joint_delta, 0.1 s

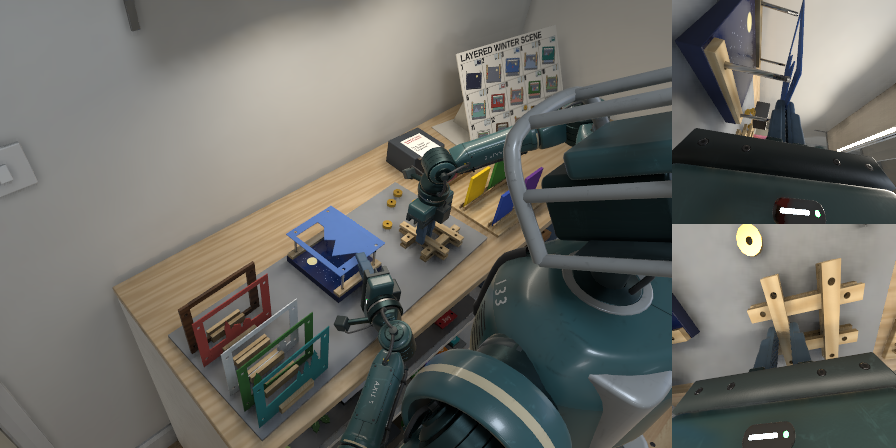R joints 95 59 -114 110 -94 71 -127, 420 -275 843, 0 0 -100, -3 -100 0, 17. L joints 19 19 -65 112 -51 -40 -18, 445 -69 901, 86 -51 0, 0 0 100, 1. Torso joints 366. Base. Camera 9 515 1694, 48 -55 -69, -73 -68 3

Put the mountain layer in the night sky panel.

R504502502502503505500495 L500500500500499500500499
